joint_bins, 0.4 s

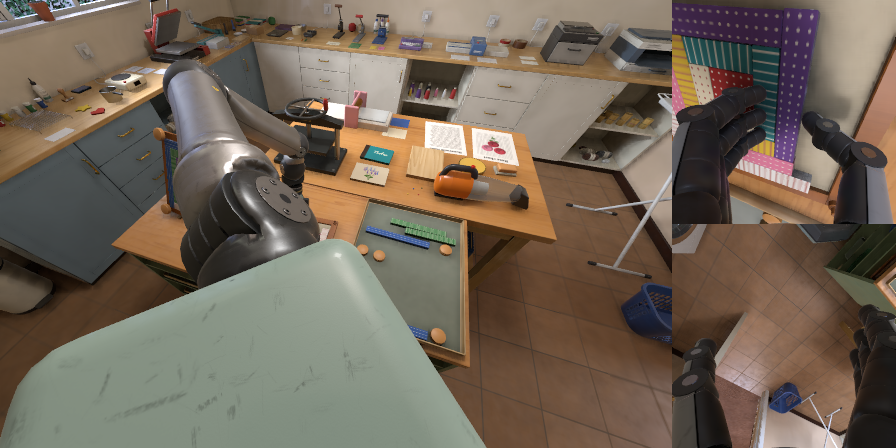R joints -3 135 20 123 -72 44 50, 390 -357 443, 0 0 -100, 0 100 0, 126, tips 0 -75 145, 23 74 147, 0 74 147, -23 74 147. L joints 43 99 -90 91 -56 18 -48, 177 601 39, -20 -24 -95, 62 72 -31, 33, tips 0 26 145, 23 -25 147, 0 -25 147, -23 -25 146. Torso joints 866. Base. Head 64 52. Camera 84 68 728, 27 55 -79, 90 -44 0

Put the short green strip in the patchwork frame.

128 128 128 128 128 128 128 255 128 128 128 128 128 128 128 128 128 128 128 128 133 158 131 168 140 106 141 67 128 128 129 128 128 128 128 128 128 128 128 128 128 128 128 128 128 128
